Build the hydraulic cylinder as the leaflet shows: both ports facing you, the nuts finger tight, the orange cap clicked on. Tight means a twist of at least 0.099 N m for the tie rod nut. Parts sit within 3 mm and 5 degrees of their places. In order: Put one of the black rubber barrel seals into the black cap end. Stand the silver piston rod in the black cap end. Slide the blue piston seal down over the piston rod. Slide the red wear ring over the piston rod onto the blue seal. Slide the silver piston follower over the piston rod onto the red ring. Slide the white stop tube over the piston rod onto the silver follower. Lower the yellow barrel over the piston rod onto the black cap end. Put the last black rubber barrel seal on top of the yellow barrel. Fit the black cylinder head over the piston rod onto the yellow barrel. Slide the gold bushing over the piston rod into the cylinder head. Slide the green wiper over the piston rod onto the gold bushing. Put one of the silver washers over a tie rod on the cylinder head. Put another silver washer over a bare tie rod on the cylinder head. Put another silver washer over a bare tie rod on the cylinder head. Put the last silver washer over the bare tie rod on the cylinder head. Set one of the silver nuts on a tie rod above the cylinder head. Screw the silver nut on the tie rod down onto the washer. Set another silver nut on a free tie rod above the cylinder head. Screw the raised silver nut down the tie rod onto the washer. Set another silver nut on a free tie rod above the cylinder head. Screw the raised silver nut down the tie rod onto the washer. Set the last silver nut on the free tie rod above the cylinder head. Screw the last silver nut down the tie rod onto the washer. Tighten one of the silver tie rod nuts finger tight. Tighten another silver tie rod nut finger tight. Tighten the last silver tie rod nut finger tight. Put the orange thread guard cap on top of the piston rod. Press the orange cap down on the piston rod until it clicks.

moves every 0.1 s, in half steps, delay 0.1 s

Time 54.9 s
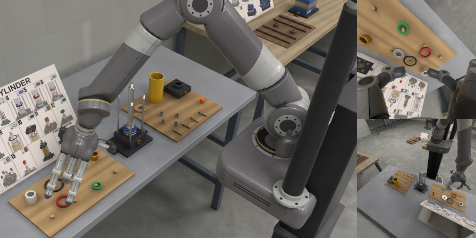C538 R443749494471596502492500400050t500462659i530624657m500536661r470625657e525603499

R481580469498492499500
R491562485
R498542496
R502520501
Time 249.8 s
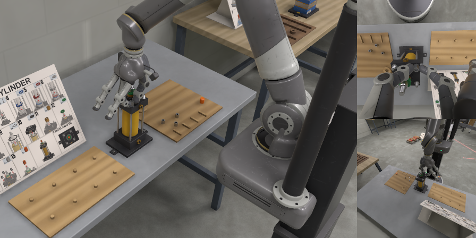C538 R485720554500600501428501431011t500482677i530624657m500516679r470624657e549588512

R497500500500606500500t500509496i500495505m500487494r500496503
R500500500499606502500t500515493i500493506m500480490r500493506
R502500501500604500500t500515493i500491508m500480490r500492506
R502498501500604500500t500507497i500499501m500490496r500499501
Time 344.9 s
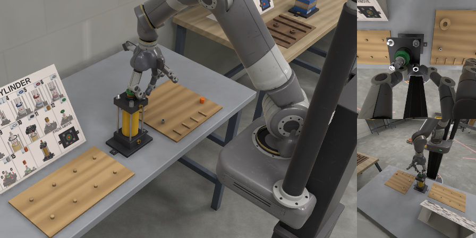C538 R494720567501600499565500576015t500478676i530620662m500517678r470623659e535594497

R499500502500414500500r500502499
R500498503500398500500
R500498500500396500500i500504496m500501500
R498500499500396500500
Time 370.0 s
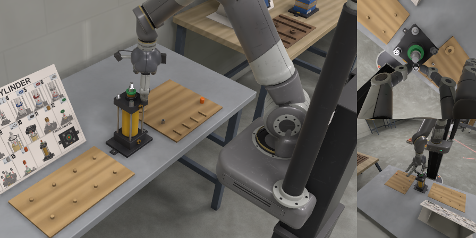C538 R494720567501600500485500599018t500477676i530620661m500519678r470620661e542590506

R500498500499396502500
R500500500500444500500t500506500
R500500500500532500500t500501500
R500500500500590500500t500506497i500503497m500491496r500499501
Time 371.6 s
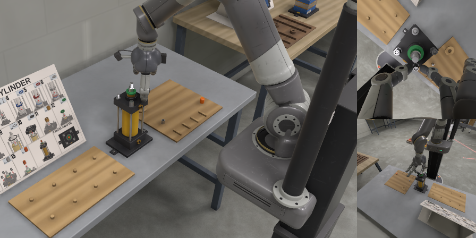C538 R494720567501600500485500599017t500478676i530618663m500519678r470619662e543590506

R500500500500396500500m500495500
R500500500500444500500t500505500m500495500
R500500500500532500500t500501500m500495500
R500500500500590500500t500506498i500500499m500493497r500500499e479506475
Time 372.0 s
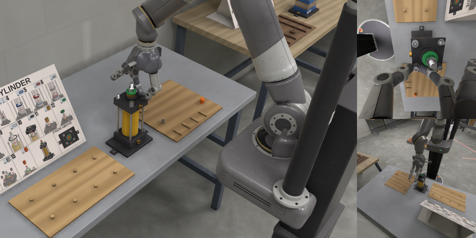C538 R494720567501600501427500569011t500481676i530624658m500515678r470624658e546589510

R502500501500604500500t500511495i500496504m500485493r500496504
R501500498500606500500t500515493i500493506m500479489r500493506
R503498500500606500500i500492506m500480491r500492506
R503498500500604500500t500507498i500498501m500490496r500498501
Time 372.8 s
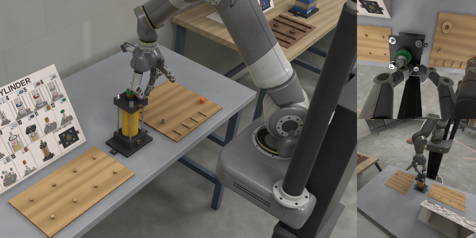C538 R494720567501600499563500577011t500481676i530622659m500515679r470622659e537592500

R502500501m500503500r500500499
Rt500498500i500501499m500503500r500501499
R500500500500476500500
R500500500500432500500i500502498m500502500r500502498
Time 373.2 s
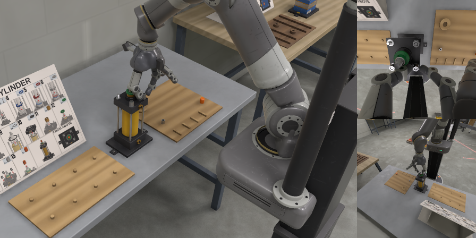C538 R494720568501600499566500576017t500477676i530623659m500518678r470622659e537593500

R500500500500402500500
R499500502500396500500i500503497
R497500500500396500500e516494521
R498500499500396500500
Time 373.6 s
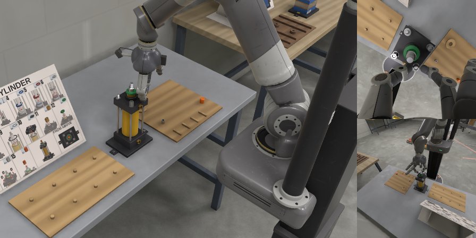C538 R494720567501600500506500600019t500477676i530622659m500520678r470624657e542591505

R498498499500396500500t500505500i500502498m500495500
R500498500500396500500
R502500501500444500500t500505500m500495500
R502500501500532500500t500501500i500503497m500495500
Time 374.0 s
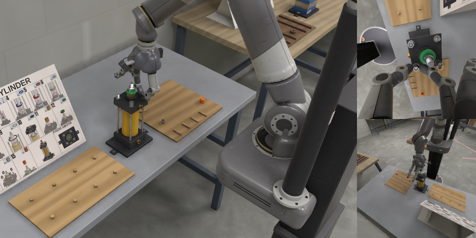C538 R494720567501600501431500572013t500480676i530622660m500517678r470624657e546589510

R502500501500590500500t500503499m500497499
R500500500500604500500t500508496i500501499m500489495r500496504
R501500498500606500500t500513494i500497502m500482491r500493506
R501500498500606500500t500515494i500494505m500480491r500493506e474510471
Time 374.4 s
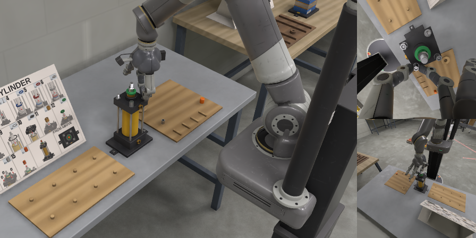C538 R494720567501600500473500596009t500481676i530621661m500514678r470624658e543590507

R502498501500604500500t500507498i500499501m500490496r500499501
R500498500500604500500t500499501i500506495m500501501r500505496
R500498500500556500500t500497500i500506495m500502500
R500500500500468500500t500497500m500503500
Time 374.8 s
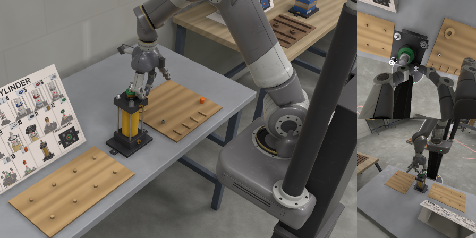C538 R494720567501600499553500585009t500482676i530617664m500514678r470620661e538592501

R499502502500410500500t500496500m500503500
R500500503500396500500t500498500
R500498500500394500500i500504497m500503500r500501499
R498500499500394500500i500505496
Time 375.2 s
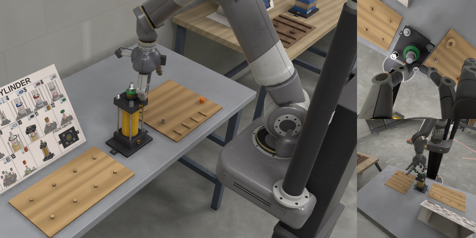C538 R494720567501600500506500600016t500478676i530618663m500518678r470623658e541591505

R498500499500396500500t500505500i500506494m500495500r500501499
R500500500500396500500i500504496m500495500
R500500500500444500500t500505500m500495500
R500498500500532500500t500500499m500499500
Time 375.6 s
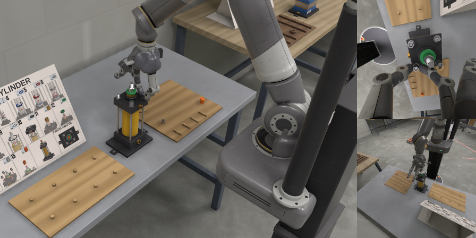C538 R494720567501600501431500572012t500481676i530621660m500516678r470624657e546589510

R500500500500590500500t500505498i500503497m500492497r500498502e480506476
R502500501499606502500t500511495i500499501m500484493r500494505
R502500501499606502500t500515494i500495504m500479490r500493506
R502500501500604500500i500493505r500492506
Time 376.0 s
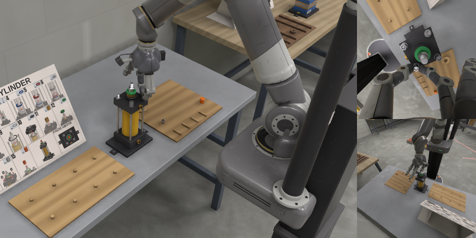C538 R494720567501600500474500597008t500482675i530619662m500514678r470622659e543590507

R503498500500604500500t500507498i500498502m500490496r500499501
R501498498500604500500t500499500i500504497m500501500r500505496e474512469
R500498500500556500500t500498500m500502500
R500500500501468498500t500497500m500503500
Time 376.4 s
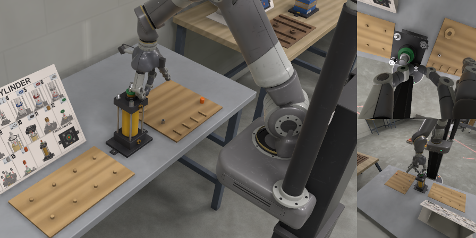C538 R494720567500600499553501585009t500482676i530617664m500514678r470619662e538592501

R502500501500410500500t500497500m500503500r500501499
R499500502500394500500t500497500
R498498499500394500500t500499500m500502500
R498500499500396500500
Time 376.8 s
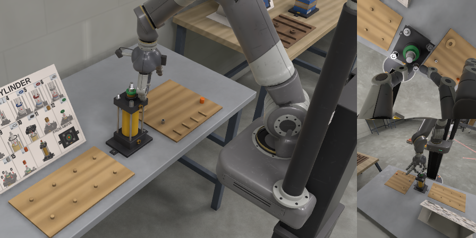C538 R494720567501600500506500600016t500478676i530619662m500518678r470622659e541591504

R500500500500396500500t500505500i500505495m500496500r500503497
R500498500500396500500
R500498500500444500500t500505500m500496500r500502498
R500500500500532500500t500499500m500499500
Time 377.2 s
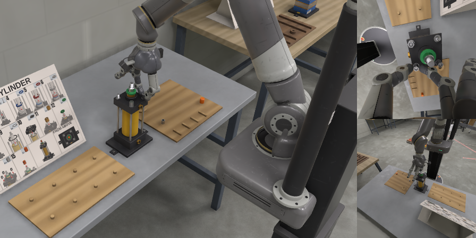C538 R494720567501600501431500572012t500481676i530620661m500516678r470624657e546589510

R500500500500590500500t500505498i500504496m500492497r500498502
R502500501500604500500t500510496i500501500m500484494r500493506e475508474
R502500501500606500500t500515494i500497503m500479490r500493506
R500500500500606500500i500494505r500492506
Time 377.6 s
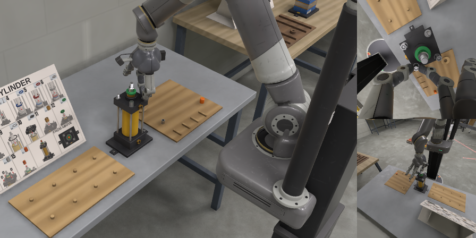C538 R494720567501600500473500596008t500482676i530619662m500514678r470622659e543590507

R501500498500604500500t500507497i500497502m500490496r500499501
R503500500500604500500t500499500i500502498m500501500r500505496
R501500498500580500500t500498500m500502500
R500500500500536500500t500497500m500503500
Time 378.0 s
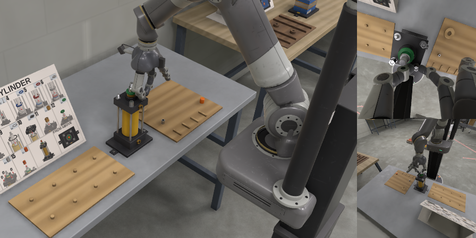C538 R494720567501600499553500585009t500482676i530613667m500514678r470619662e538592501

Rt500496500m500503500r500501499
hold
Rt500499500i500507495m500503500r500501499
Ri500505496r500502498
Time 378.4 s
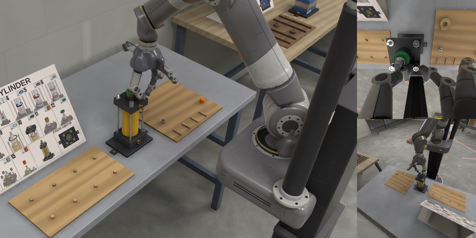C538 R494720567501600499566500575016t500478676i530614666m500518678r470622659e537593500

Ri500506495r500502498
Ri500506494
Rr500501499
Ri500504496
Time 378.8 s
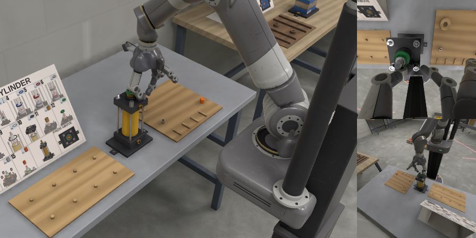C538 R494720567501600499565500576018t500478676i530621661m500520678r470624658e537593500

hold
hold
hold
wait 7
R500500500500456500500
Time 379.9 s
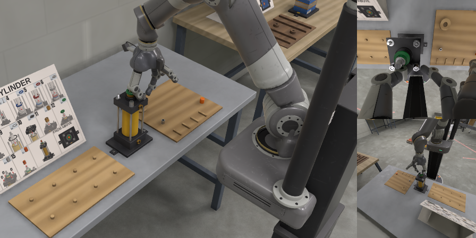C538 R494720567501600499565500576018t500478676i530624657m500520678r470624657e537593500

R500500500500410500500
R500498503500396500500
R499498502500396500500
R498500499500396500500
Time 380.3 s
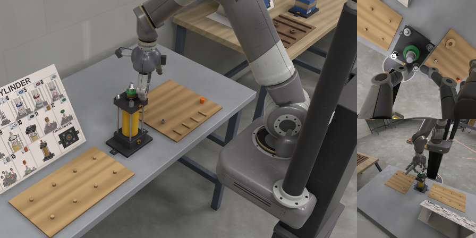C538 R494720567501600500506500600018t500478676i530624657m500520678r470624657e541591504

R498500499500396500500t500504500m500497500
R500500500500396500500t500505500m500496500
R500500500500410500500
R500500500500486500500t500499500m500496500e498502499
